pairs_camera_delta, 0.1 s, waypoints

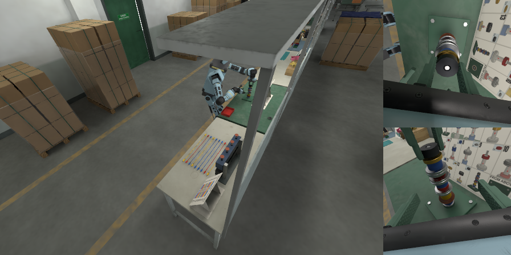R 782 -535 2321, 91 -5 41, 35 63 -69, 110. L 858 -610 2320, 6 72 69, 73 44 -52, 38. Base. Camera 2272, -7 -72 -69

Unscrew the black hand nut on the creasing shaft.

R: position x=+0 y=+0 z=+0 rotation rx=+0.1 ry=+0.2 rz=+0.0 | L: position x=+1 y=+0 z=+1 rotation rx=-0.8 ry=-8.2 rz=-7.9 grip=-5 | base forward=-1 left=+0 turn_left=+0.0
